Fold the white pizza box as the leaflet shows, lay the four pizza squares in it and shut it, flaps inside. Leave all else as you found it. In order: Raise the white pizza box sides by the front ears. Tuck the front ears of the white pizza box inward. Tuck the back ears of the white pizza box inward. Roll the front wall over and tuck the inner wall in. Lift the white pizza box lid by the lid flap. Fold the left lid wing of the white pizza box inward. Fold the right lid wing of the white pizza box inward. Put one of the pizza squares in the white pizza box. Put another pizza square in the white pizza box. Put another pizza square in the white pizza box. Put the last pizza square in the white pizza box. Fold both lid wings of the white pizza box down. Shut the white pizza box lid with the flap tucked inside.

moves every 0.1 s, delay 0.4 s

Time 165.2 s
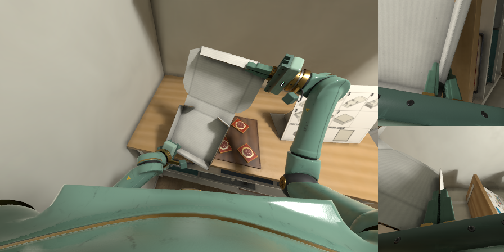C557 R545562347414499550488403477002e581607263 L486645310534573559463568436008e415614228

R492509511500496499500 L496498501495497502500
R492510512501497499500e491496510 L496498501495497501500
R490510511501496499500 L495498500495497501500
R489510511501496499500 L495498500495496502500
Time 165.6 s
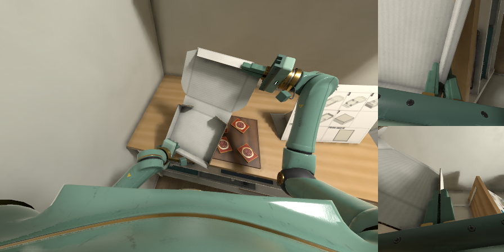C557 R543565351412499547488404476002e579605266 L484645310529578555463563431008e418614229

R488511510500496499500 L494498501495496502500
R489511509499497500500 L495498501495496502500
R489512508499497500500 L494499501494496502500
R488511507500497499500 L495499501494496501500
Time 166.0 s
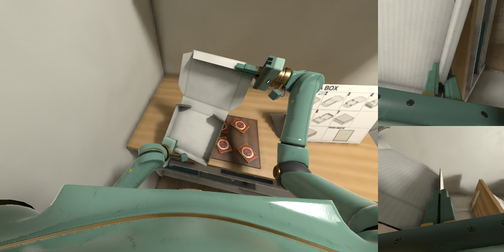C557 R540569356409499542489404474002e576604270 L482645310524583550464555425008e422616230

R487510506500497499500 L494498502494496501500
R486511505499497500500 L494498501494496501500
R486512504499497500500 L494500501494496501500
R486512502500497499500 L495502501494496501500
